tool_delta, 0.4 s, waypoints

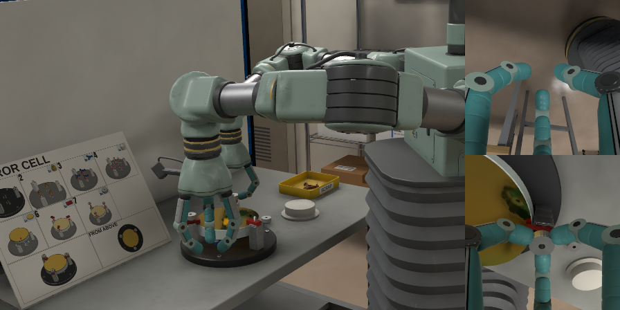R -31 558 1569, 0 100 0, 53 0 85, 20, tips 0 -19 132, 15 9 132, -15 9 132. L -64 437 1030, 0 100 0, -2 0 100, 29, tips 0 23 146, 20 -11 147, -19 -11 147. Base. Camera 647, -2 27 96, 100 6 0

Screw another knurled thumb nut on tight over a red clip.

R500500499500501623485t500505497i491496495m507495495 L500500500500500500501t500500500i500500500m500500500 B500500500
